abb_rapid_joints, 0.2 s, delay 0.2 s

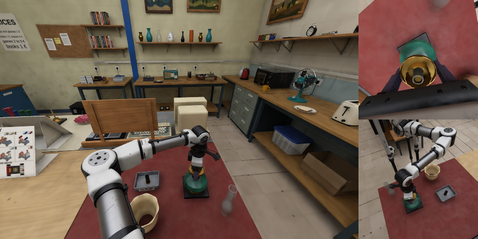R joints -37 94 90 109 -94 -89 36, 690 -146 951, 0 0 -100, -95 31 0, 78. Torso joints 678. Base. Camera 260 -10 1496, 87 -10 -49, -11 -99 0
MoveAbsJ [-36.8,93.7,90.2,109.3,-93.6,-88.7,35.6], vmax, fine, tool0;
g_MoveTo 78.3;
Set_torso [677.9];
Set_base [0.0,0.0,0.0];

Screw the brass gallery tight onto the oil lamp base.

MoveAbsJ [-37.0,93.6,89.9,109.7,-93.2,-88.8,53.8], vmax, fine, tool0;
g_MoveTo 68.5;
Set_torso [676.1];
